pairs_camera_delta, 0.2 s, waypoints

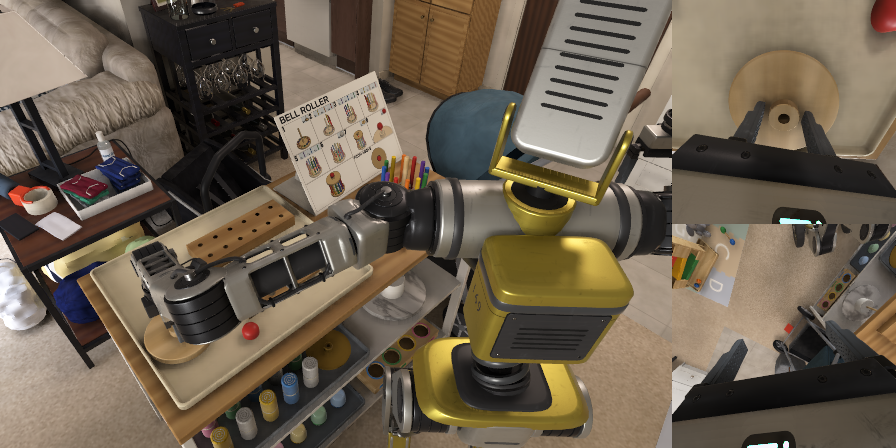R 663 -90 943, 0 74 67, -100 -2 2, 110. L -345 224 977, 0 74 67, 54 57 -62, 52. Base. Camera 858, 0 -74 -67

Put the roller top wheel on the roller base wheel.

R: position x=+0 y=+0 z=+0 | L: position x=+0 y=+1 z=+1 rotation rx=+0.1 ry=+0.0 rz=+0.0 grip=-52 | base forward=+0 left=+0 turn_left=+0.0
